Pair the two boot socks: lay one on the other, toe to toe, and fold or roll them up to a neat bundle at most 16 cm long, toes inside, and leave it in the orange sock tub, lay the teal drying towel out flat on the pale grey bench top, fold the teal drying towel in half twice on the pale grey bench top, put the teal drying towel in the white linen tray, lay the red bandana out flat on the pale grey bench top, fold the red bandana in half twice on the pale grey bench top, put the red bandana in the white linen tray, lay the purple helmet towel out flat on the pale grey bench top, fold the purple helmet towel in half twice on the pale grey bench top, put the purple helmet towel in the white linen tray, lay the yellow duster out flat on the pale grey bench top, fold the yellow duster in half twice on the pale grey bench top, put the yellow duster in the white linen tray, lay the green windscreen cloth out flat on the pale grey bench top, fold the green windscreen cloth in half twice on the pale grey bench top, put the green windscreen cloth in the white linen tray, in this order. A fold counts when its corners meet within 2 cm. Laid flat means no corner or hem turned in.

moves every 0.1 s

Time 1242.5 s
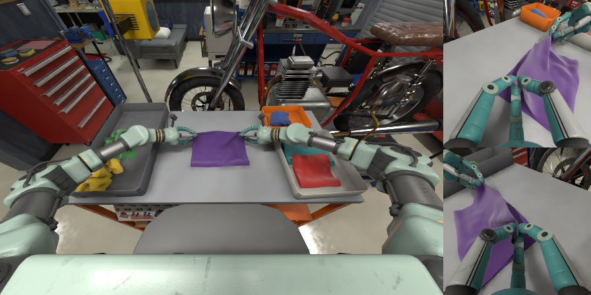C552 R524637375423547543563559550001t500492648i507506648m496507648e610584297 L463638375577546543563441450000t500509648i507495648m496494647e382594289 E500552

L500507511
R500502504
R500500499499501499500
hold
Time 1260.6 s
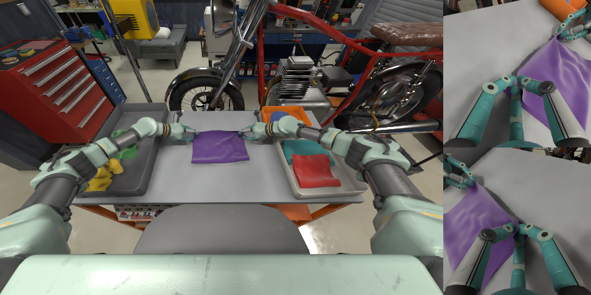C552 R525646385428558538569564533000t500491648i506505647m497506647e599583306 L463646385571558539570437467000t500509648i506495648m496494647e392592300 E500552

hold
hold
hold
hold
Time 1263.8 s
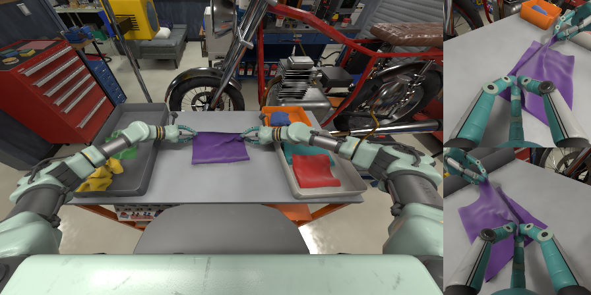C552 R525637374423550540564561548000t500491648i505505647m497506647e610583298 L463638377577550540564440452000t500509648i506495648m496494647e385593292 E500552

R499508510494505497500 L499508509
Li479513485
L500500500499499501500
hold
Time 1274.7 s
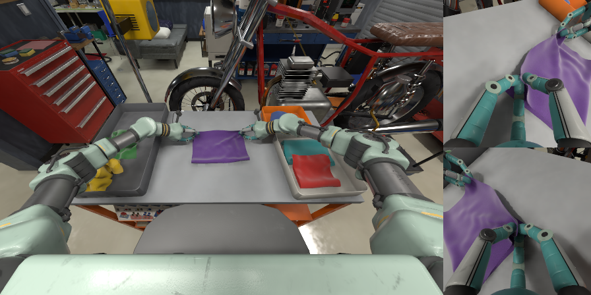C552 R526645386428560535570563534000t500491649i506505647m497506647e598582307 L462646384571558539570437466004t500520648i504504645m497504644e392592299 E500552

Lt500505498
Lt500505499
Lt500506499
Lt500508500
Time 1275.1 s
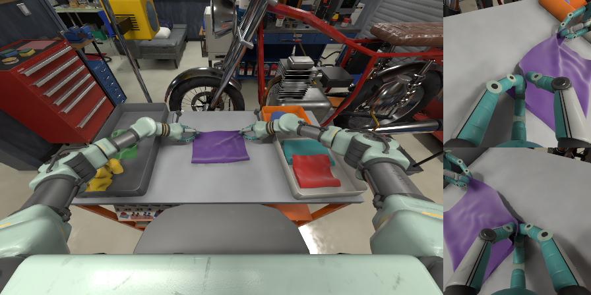C552 R526645386428560535570563534000t500491649i506505647m497506647e598582307 L462646384571558539570437466010t500526647i504506645m497505644e392592299 E500552

Lt500508500
Lt500509500m517503490
Lt500509500
Lt500510500
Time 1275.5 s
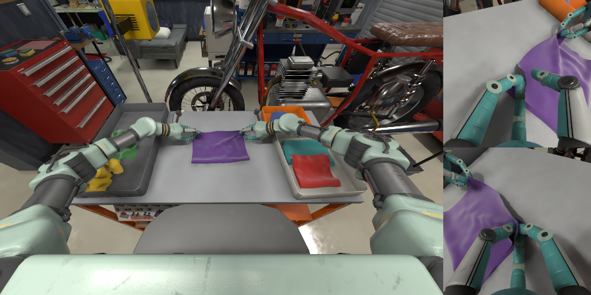C552 R526645386428560535570563534000t500491649i506505647m497506647e598582307 L462646384571558539570437466018t500537647i504506645m497505644e392592299 E500552

Rt500497499 Lt500508500
Rt500495499
Rt500495499
Rt500495499
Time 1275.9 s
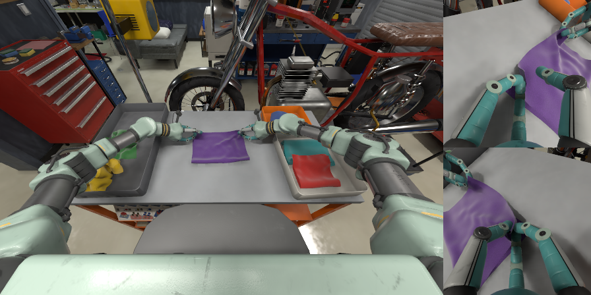C552 R526645386428560535570563534002t500482649i505498645m497499646e598582307 L462646384571558539570437466023t500545647i504506645m497505644e392592299 E500552

Rt500495499
Rt500495499
Rt500495499
Rt500495498
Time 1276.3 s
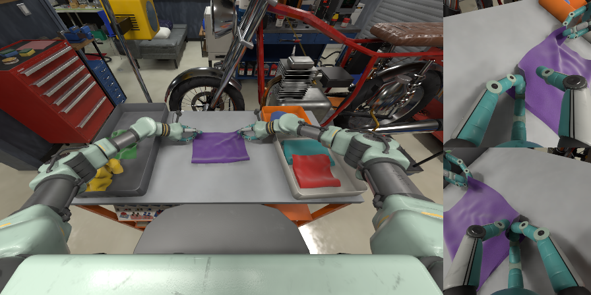C552 R526645386428560535570563534008t500477648i505494644m497496645e598582307 L462646384571558539570437466023t500545647i504506645m497505644e392592299 E500552

Rt500495498
Rt500493499
Rt500491500
Rt500490501
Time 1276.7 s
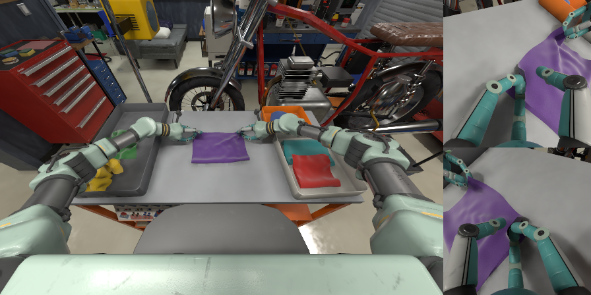C552 R526645386428560535570563534014t500468646i505494644m497495645e598582307 L462646384571558539570437466023t500545647i504506645m497505644e392592299 E500552

Rt500489500
Rt500490500
hold
R501498500 L499498500
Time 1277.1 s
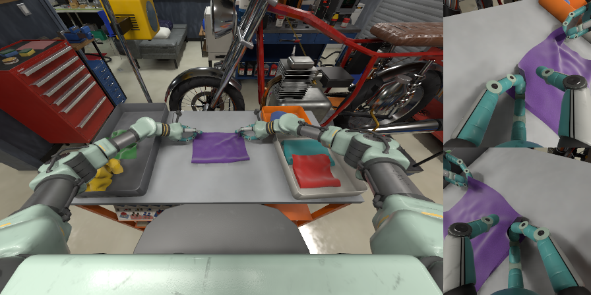C552 R526645386428560535570563534021t500457647i505494644m497495645e598582307 L462646384571558539570437466023t500545647i504506645m497505644e392592299 E500552

R503497503501501500500 L497498502501499500500
R506497506503503500500 L493497504501498501500e501497503
R509497508504505499500 L490497505502497502500e499496502
R513497508505506499500 L486496505503496502500e496495501
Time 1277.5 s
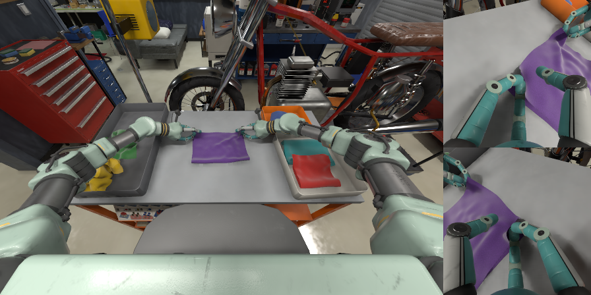C552 R527645387429559538570563534023t500455647i505494644m497495645e598583306 L461646385571558540570437467023t500545647i504506645m497505644e392591299 E500552

R514495507505505499500 L485495504504496502500
R515492505506504499500 L485493503505496502500
R514490503505503499500 L486491502505497502500
R513490502505503499500 L488490501504498501500
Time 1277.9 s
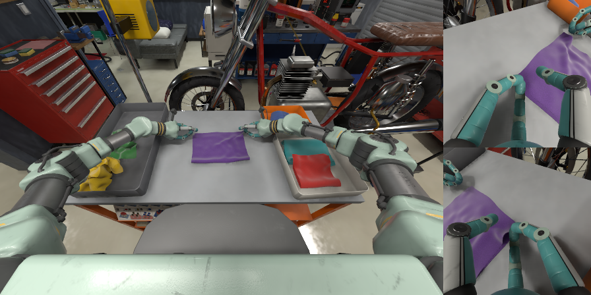C552 R532643390432558545573560533023t500455647i505494644m497495645e601582305 L455644387567558546574441467023t500545647i504506645m497505644e388590298 E500552

R510491501503502499500 L491491499503498501500
R506494500 L495493498
R503496499501501499500 L497496498
hold
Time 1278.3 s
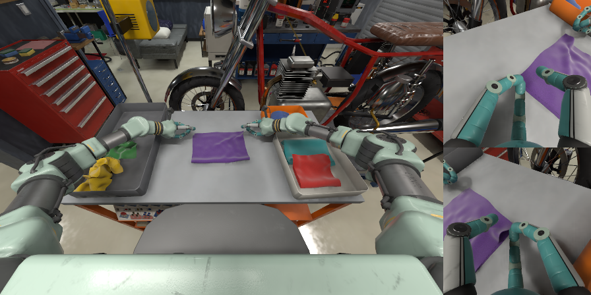C552 R535641391434557548574558533023t500455647i505494644m497495645e603580304 L453642388566557549575442467023t500545647i504506645m497505644e386588297 E500552

hold
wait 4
R500498498 L501498498
hold
hold
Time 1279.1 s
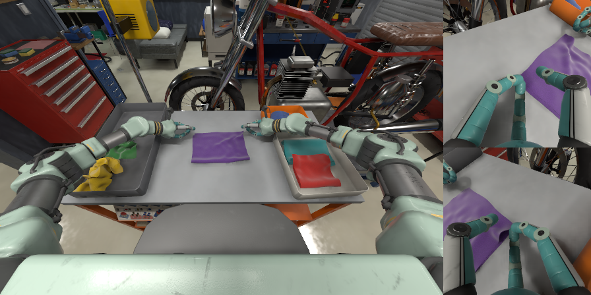C552 R534641391434557549575558533023t500455647i505494644m497495645e604580304 L453642388566557549575442467023t500545647i504506645m497505644e386588297 E500552

hold
R500497498500496498500t500514500i505509500m497507498 L500496498501503501500t500494500i501491499m496491500
R500495498501493495500i524518503m475518502 L501493497501506503500t500488500i516482502m483483503
R500494498501488492500 L502491496501510505500t500488500
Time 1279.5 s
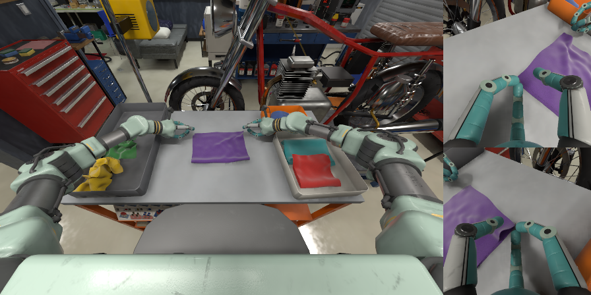C552 R534641390433559546575556537026t500467647i515504645m487505645e603579304 L453641387567558547574444464024t500537647i510496645m490495645e386588297 E500552

R500494497502484489500i517515503m480514503 L504489495501512506500t500487500
R500494497501482487500 L505489494501514507500t500490500i506496501m494497501
R500494497501481487500 L507488493501515507500t500498499i497502498m503502498
R499495497501481487500 L508489491501516508500t500497500i501500500m499500500
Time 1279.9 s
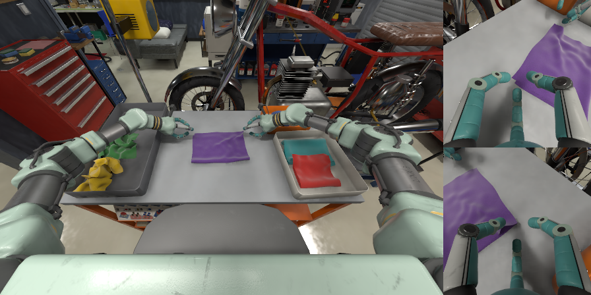C552 R535640390434568534573545552046t500469647i526515647m473515647e600577308 L454638385569563537572450452029t500528646i518490646m482490646e388586299 E500552

R500495497502481487500 L510490491501516508500t500496499i496502499m503502499
R499496497502480486500 L512491490501516508500t500489497i491505496m508505496
R499496497502480486500 L513492489501515508500t500497500i502499501m498499501
R499497497501481486500 L514492488501515508500
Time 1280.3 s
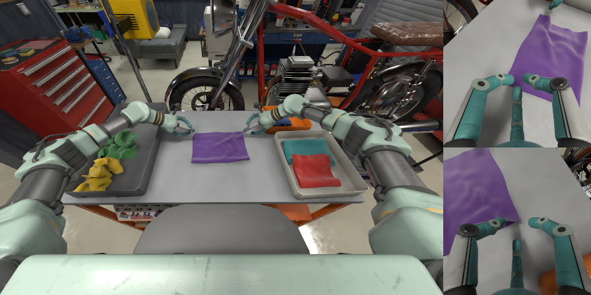C552 R535639389439577521565533568046t500469647i526516647m473515647e594574312 L458636382568568526566457439021t500521645i515492645m485492645e390583303 E500552

R499497497501481486500 L515493488501515507500
R499497497501481486500 L517493487501516507500i503498501m497498501
R498497497502481487500 L518495487501516507500
R498497497502482487500 L519495486502515508500
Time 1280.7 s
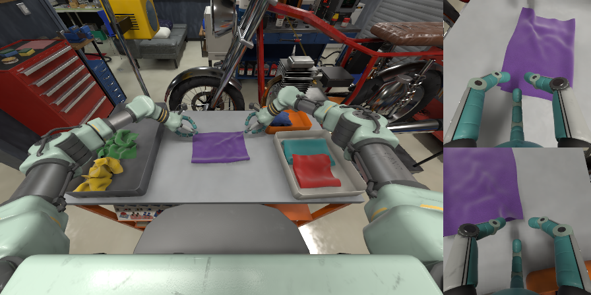C552 R534639388448585510553523582046t500469647i526516647m473515647e587571316 L463635378566574515558463428029t500523646i519489647m480489647e393580306 E500552

R498498497502484489500 L522497485503515509500
R497499497501489492500 L528498482506514509500
R496500496 L535499480509512509500
R496502496 L541499479510510508500
